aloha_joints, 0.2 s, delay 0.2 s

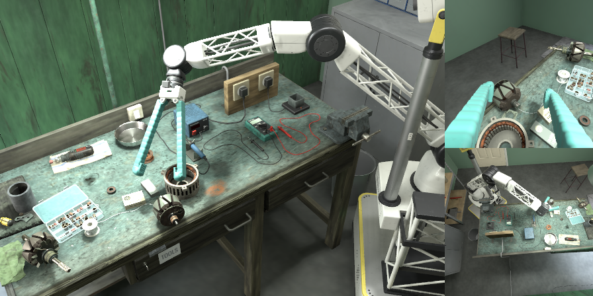R joints -97 46 59 51 73 94, -386 1052 148, -76 2 -65, 14 98 -13, 132. Torso joints 230. Camera -1453 581 1199, 75 17 -64, 20 -98 -3
[-1.700, 0.807, 1.030, 0.896, 1.279, 1.636, 0.70, 0.230]

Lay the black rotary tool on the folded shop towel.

[-1.732, 0.936, 0.843, 0.890, 1.502, 1.651, 0.70, 0.230]
